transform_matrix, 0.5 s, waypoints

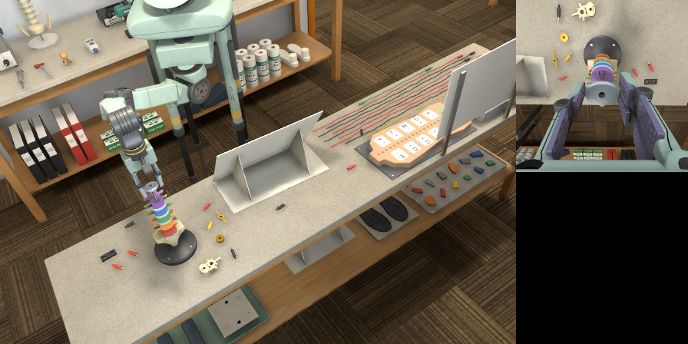R 798 -64 1092, 0 1 -100, 51 -86 -1, 44. Base. Camera 1717 347 2039, -70 -7 -71, 2 99 -11
matrix: 0.860 0.511 -0.002 0.798 0.511 -0.860 0.006 -0.064 0.001 -0.006 -1.000 1.092; gripper: 0.044
base: 0.000 0.000 0.000

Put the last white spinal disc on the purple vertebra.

matrix: 0.860 0.510 -0.001 0.798 0.510 -0.860 0.007 -0.064 0.003 -0.007 -1.000 1.070; gripper: 0.041
